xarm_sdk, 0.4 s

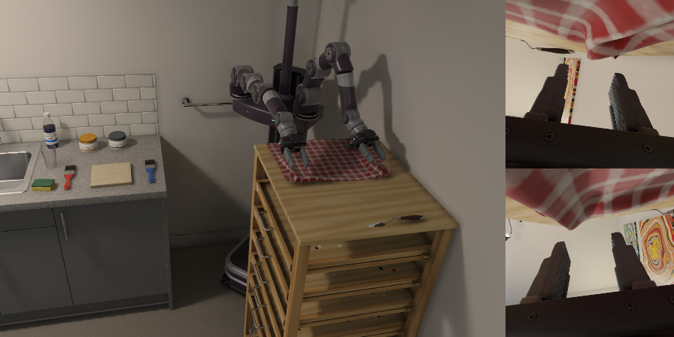R 585 415 436, 62 67 -40, -74 68 0, 47. L 354 643 435, 50 77 -40, -84 54 0, 47. Camera 1979 1026 1334, -74 -43 -52, -53 85 5
right.set_servo_cartesian([584.8, 415.1, 436.4, -179.6, 66.6, -132.3])
right.set_gripper_position(429)
left.set_servo_cartesian([353.9, 642.7, 434.9, -179.7, 66.3, -122.5])
left.set_gripper_position(422)

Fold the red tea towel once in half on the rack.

right.set_servo_cartesian([564.9, 396.0, 485.5, -179.7, 59.1, -132.4])
left.set_servo_cartesian([335.0, 627.9, 483.9, -178.6, 57.4, -120.5])
